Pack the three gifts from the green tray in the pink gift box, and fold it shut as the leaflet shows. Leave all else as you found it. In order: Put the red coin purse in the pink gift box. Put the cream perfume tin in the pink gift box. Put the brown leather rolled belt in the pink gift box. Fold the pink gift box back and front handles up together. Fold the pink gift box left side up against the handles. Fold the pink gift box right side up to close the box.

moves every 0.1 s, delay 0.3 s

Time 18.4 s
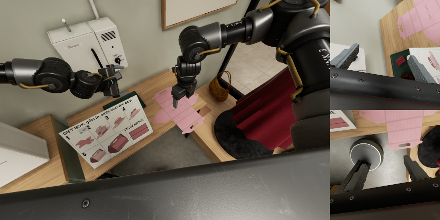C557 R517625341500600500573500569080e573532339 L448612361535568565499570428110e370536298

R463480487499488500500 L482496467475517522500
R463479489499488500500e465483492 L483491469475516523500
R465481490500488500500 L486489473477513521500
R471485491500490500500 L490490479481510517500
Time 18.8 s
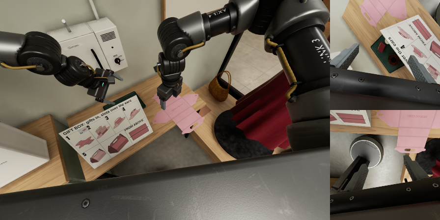C557 R501617335500600500559500581080e558524337 L440614346523593530461537416110e377521299

R480490493500494501500 L494492486487506512500
R490496497500497501500 L498495494494503506500
R497499500500499500500 L500498499498501502500
hold
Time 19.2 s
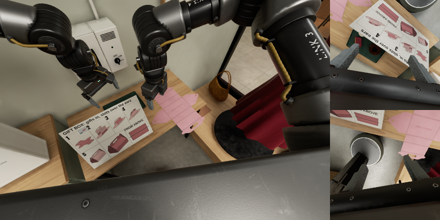C557 R488610332500600500547500588080e546519334 L435610337502600502444502417110e390510304

hold
B500500499
B500500493
B499500484
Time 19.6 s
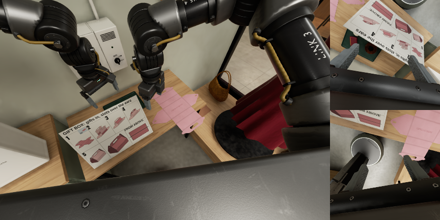C557 R488610332500600500546500589080e545519333 L435610336500600500443500418110e391510304

B498500473
L503500501 B498500463
R503500500 B497500454
R503500500 B497500446
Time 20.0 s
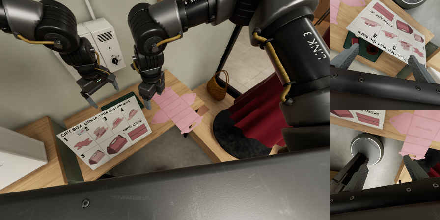C557 R488610332500600500546500589080e544519334 L435610337500600500443500418110e391510303

L502499500 B496500439
L501499500500501500500 B496500433
B495500426
B495500422
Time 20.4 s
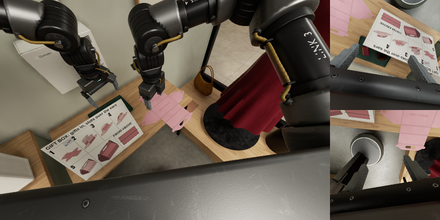C557 R488610332500600500546500589080e543519335 L435610337500600500443500418110e390510302

B495500418
R502500500 B495500416
B495500415
L501500499 B495500415
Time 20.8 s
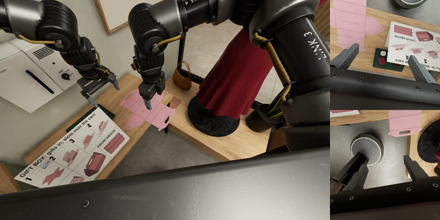C557 R488610332500600500546500589080e545519334 L435610337500600500442500418110e392510304

B495500417
B495500420
B495500422
B496500428
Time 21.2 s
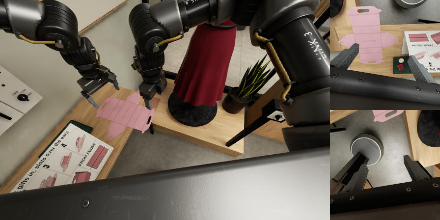C557 R488610332500600500546500589080e542519335 L435610337500600500442500418110e389510301

R500499499 B496500435
B496500441
B497500449
R499500499 B498500459
